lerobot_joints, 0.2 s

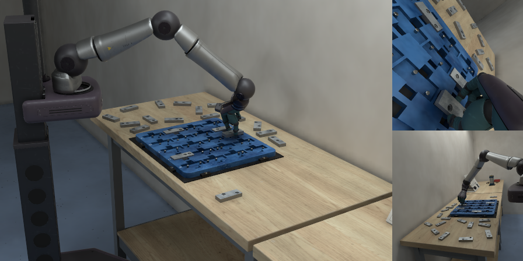R joints 17 69 1 60 -140 -68 31, 640 -51 39, 24 7 -97, -28 96 0, 11, tips 16 29 124, 15 66 125, 6 44 71, -10 40 64, -19 34 62. Torso joints 761. Base. Camera -7 -1902 810, 24 90 -37, 97 -26 0
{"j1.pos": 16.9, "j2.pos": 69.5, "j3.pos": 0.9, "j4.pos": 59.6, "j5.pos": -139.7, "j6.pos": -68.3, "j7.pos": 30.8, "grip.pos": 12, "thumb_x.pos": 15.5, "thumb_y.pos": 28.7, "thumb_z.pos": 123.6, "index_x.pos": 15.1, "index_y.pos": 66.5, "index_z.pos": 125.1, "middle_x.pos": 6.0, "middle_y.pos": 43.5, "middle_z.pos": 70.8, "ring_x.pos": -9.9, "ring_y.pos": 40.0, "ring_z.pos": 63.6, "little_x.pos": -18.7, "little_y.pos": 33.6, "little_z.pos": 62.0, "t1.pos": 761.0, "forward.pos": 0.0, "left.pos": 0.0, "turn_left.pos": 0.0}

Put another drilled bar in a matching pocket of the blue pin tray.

{"j1.pos": 16.9, "j2.pos": 70.4, "j3.pos": 0.9, "j4.pos": 59.2, "j5.pos": -139.5, "j6.pos": -67.9, "j7.pos": 30.5, "grip.pos": 0, "thumb_x.pos": 20.3, "thumb_y.pos": 69.0, "thumb_z.pos": 103.2, "index_x.pos": 23.9, "index_y.pos": 24.6, "index_z.pos": 101.4, "middle_x.pos": 5.9, "middle_y.pos": 43.5, "middle_z.pos": 70.6, "ring_x.pos": -10.1, "ring_y.pos": 40.1, "ring_z.pos": 63.1, "little_x.pos": -17.6, "little_y.pos": 33.7, "little_z.pos": 62.3, "t1.pos": 761.0, "forward.pos": 0.1, "left.pos": -0.2, "turn_left.pos": 0.0}
